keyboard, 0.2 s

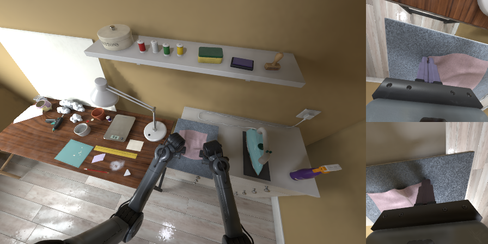R 135 755 215, 1 100 5, -20 5 -98, 0. L -29 755 250, 1 100 5, 20 -6 98, 5. Base. Camera 784, 0 84 54, 100 0 0

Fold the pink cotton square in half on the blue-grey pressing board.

R> z3 L> z2
